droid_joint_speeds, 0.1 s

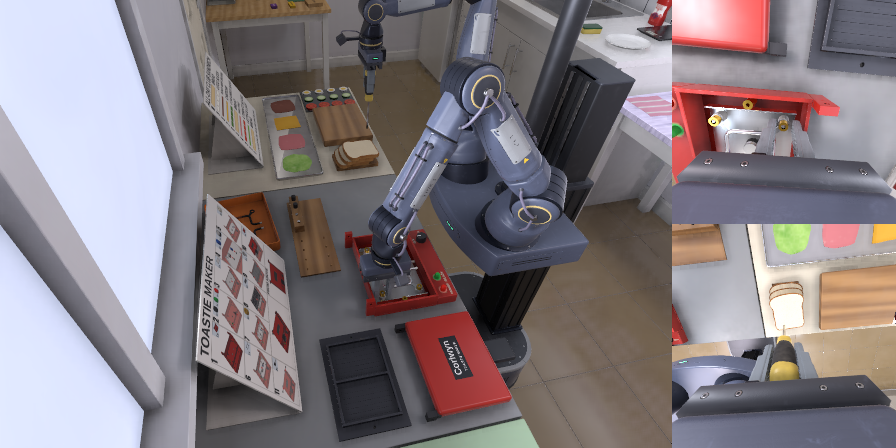R joints -31 -10 -36 105 -26 82 -1, 320 -353 1110, 0 0 -100, 0 -100 0, 29. L joints -31 46 -48 111 22 34 66, 428 237 859, 0 0 -100, 100 0 0, 22. Torso joints 524. Base. Camera 661 840 1691, -14 -71 -69, -98 20 -1

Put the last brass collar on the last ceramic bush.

[0.00, -0.01, 0.00, 0.01, 0.00, 0.00, 0.00, 1.00, -0.12, -0.09, -0.10, 0.01, -0.06, 0.11, 0.06, 0.80, 0.000, 0.000, 0.000, 0.00]
